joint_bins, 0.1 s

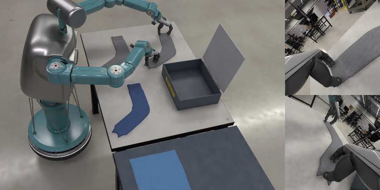R joints 105 9 -88 72 -108 58 -152, 646 54 17, 0 0 -100, 77 63 0, 44, tips 15 17 124, 21 76 125, 4 77 125. L joints -60 147 55 51 100 -43 29, 761 355 16, 0 0 -100, -99 -15 0, 46, tips 15 -16 124, 21 -77 126, 4 -78 125. Torso joints 155. Base. Camera 419 -1426 1379, 9 66 -75, 100 -6 6

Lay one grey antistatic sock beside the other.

128 128 128 127 128 128 128 116 128 128 128 128 128 128 128 128 128 128 128 128 128 128 128 128 126 128 128 128 128 128 128 128 128 128 128 128 128 128
